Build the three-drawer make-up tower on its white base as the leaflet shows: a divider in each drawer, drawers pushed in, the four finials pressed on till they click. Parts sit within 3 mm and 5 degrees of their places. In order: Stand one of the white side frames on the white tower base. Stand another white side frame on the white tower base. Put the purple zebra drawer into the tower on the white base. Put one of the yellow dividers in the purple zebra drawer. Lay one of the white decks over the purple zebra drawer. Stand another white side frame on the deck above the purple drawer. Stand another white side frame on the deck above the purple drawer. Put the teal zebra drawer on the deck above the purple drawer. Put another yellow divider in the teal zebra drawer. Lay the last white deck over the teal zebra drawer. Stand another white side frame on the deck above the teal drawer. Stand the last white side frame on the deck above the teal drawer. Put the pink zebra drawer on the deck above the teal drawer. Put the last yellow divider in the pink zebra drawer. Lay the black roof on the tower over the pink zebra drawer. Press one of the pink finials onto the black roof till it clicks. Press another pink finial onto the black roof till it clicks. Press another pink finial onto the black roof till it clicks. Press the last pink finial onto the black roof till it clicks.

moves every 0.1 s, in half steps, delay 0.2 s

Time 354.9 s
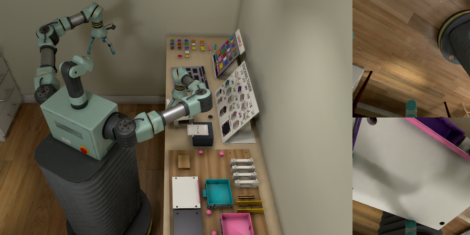C547 R512818560499600499514499401142t500419646i571540646m429540647e535742495 L397769630500600500588500453142t500582647i571459647m429459647e341722587

hold
Rt499507503i484495505
R502498501
R509500512
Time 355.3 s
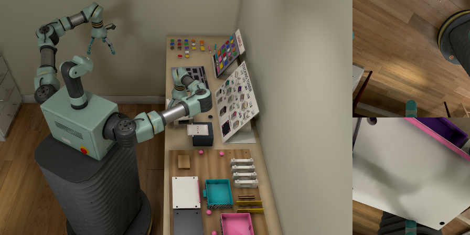C547 R512818560499600500515500401142t500419646i571540646m429540647e535742495 L397769629500600500588500453142t500582647i571459647m429459647e341722587

R515504527
R519506539
R518508540
R516508532
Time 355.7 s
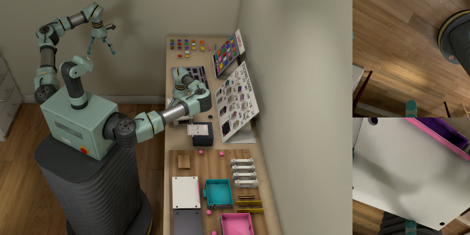C547 R513819562500600500515500401142t500420647i571541646m429540646e534743497 L397769629500600500588500453142t500582647i571459647m429459647e341722587

R510510522500500500500
R506510510
R501512503
R499512497
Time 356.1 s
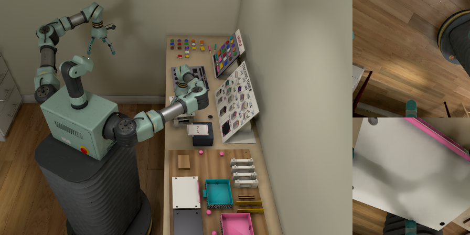C547 R516821569499600500515500401142t500420647i571541646m429540646e531744502 L397769630500600500588500453142t500582647i571459647m429459647e341722588

R499512497
hold
Rt499506502m518495505
R499498497
